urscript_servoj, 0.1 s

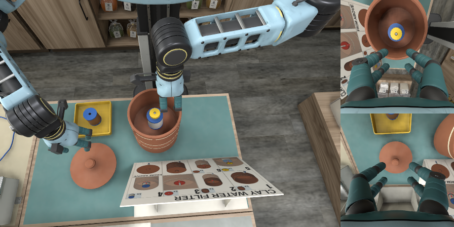R joints 67 53 -77 91 77 -84 -53, 505 -279 206, 0 1 -100, -1 100 1, 46, tips 19 -31 131, 19 32 131, -19 32 131, -19 -31 131. L joints 91 20 -92 101 -90 88 -97, 420 9 306, 1 0 -100, -100 -5 -1, 35, tips 19 25 131, 19 -26 131, -19 -26 131, -19 25 131. Torso joints 864. Base. Camera 686 -19 818, -40 5 -92, 7 100 3
servoj([1.1686, 0.9243, -1.3485, 1.5829, 1.3357, -1.4683, -0.9335]) # right
rq_move(149) # right
set_thumb([0.019, -0.031, 0.131]) # right
set_index([0.019, 0.032, 0.131]) # right
set_middle([-0.019, 0.032, 0.131]) # right
set_ring([-0.019, -0.031, 0.131]) # right
servoj([1.5859, 0.3565, -1.5994, 1.7640, -1.5728, 1.5441, -1.6884]) # left
rq_move(174) # left
set_thumb([0.019, 0.025, 0.131]) # left
set_index([0.019, -0.026, 0.131]) # left
set_middle([-0.019, -0.026, 0.131]) # left
set_ring([-0.019, 0.025, 0.131]) # left
set_torso([0.864])
set_base([0.000, 0.000, 0.0000])

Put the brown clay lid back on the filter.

servoj([1.1385, 0.8584, -1.3627, 1.4585, 1.3056, -1.4097, -0.9851]) # right
set_thumb([0.019, -0.032, 0.131]) # right
set_middle([-0.019, 0.031, 0.131]) # right
servoj([1.5929, 0.4866, -1.5901, 1.8704, -1.5568, 1.5556, -1.5291]) # left
rq_move(175) # left
set_ring([-0.019, 0.026, 0.131]) # left
set_base([0.000, 0.000, 0.0001])
